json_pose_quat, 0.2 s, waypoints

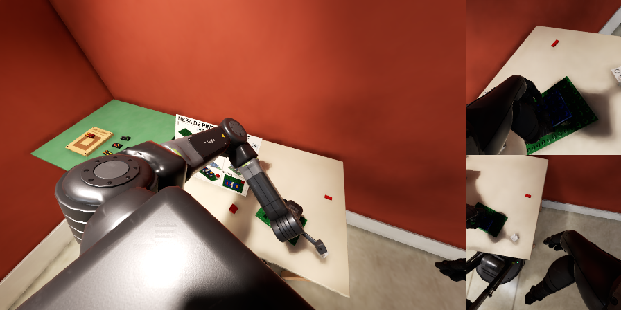R 332 -330 305, -57 29 -77, 81 8 -57, 96, tips 15 -12 123, 21 106 124, 4 106 125, -13 107 122, -28 104 102. L 330 -9 67, -2 0 -100, -100 -1 2, 5, tips 18 -31 105, 18 -59 107, 6 -43 74, -10 -40 66, -21 -39 59. Base. Head 40 52. Camera 49 45 724, 47 40 -79, 64 -77 0
{"right": {"position": [0.332, -0.330, 0.305], "rotation": [0.324, -0.671, -0.658, 0.107], "gripper": 0.096, "thumb": [0.015, -0.012, 0.123], "index": [0.021, 0.106, 0.124], "middle": [0.004, 0.106, 0.125], "ring": [-0.013, 0.107, 0.122], "little": [-0.028, 0.104, 0.102]}, "left": {"position": [0.330, -0.009, 0.067], "rotation": [0.005, 0.710, -0.704, -0.008], "gripper": 0.005, "thumb": [0.018, -0.031, 0.105], "index": [0.018, -0.059, 0.107], "middle": [0.006, -0.043, 0.074], "ring": [-0.010, -0.040, 0.066], "little": [-0.021, -0.039, 0.059]}, "base": [0.000, 0.000, 0.000], "head": [0.697, 0.908]}

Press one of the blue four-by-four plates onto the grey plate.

{"right": {"rotation": [0.322, -0.671, -0.660, 0.105]}, "left": {"position": [0.328, -0.008, 0.067], "rotation": [0.003, 0.710, -0.704, -0.007], "thumb": [0.018, -0.032, 0.106], "index": [0.017, -0.061, 0.108], "middle": [0.007, -0.043, 0.074], "little": [-0.021, -0.039, 0.060]}, "base": [0.000, -0.001, 0.001]}
